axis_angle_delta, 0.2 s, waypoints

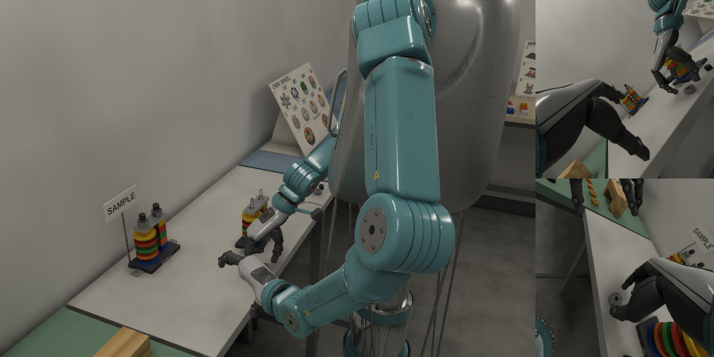R 285 81 30, 0 0 -100, 76 64 -1, 24, tips 15 20 124, 15 74 125, 6 43 75. L 274 250 82, 55 -33 -77, -66 40 -64, 96, tips 15 12 123, 21 -106 124, 4 -106 125. Base. Camera -36 970 710, 30 -85 -44, -94 -33 0

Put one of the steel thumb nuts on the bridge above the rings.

right position: -0.2 -0.1 -1.0; rotation: 0.20 -0.65 -0.73 0.7; gripper: 2.5; thumb: 0.0 0.0 0.0; index: 0.0 0.0 0.0; middle: 0.0 0.1 0.0
left position: 0.0 0.0 0.0; rotation: -0.11 -0.02 0.99 0.9
base: 0.0 0.0 0.0
